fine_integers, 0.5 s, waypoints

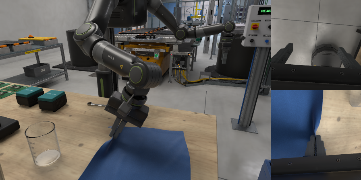R 309 -677 35, -44 -9 -90, -88 -18 44, 2. L 641 234 77, 0 0 -100, 0 -100 0, 110. Camera 539 -1069 361, -35 86 -38, 93 37 -2
30864,-67698,3486,21365,-17430,-4096,235,64077,23407,7729,-31388,-3,21,11000

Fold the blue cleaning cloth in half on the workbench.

34175,-66809,3886,19679,-15994,-5816,14,64110,23452,7672,-31395,-8,40,11000
